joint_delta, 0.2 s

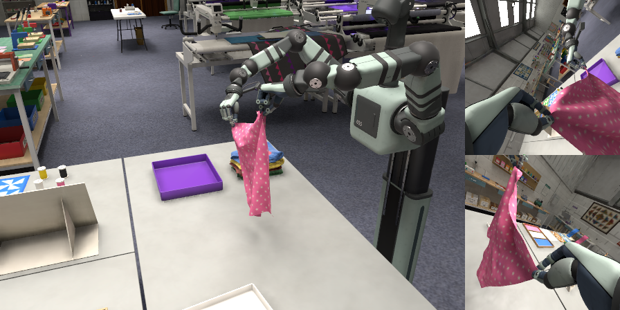R joints 141 23 12 85 -24 -30 -25, 598 -132 362, -2 39 -92, 79 57 22, 0, tips 13 35 104, 14 43 105, 5 38 52, -8 36 46. L joints 156 19 3 79 -37 -34 -37, 594 153 506, 35 -23 -91, -49 79 -38, 0, tips 14 -33 104, 15 -44 104, 6 -38 53, -8 -36 47. Torso joints 779. Base. Camera 989 1164 893, -26 -86 -44, -95 30 -3

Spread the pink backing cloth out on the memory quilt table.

R532475479513522548477500t501512495i501488495m500500500r500500500 L505479480534534571495500t500488495i501509496r500501501 B500500500
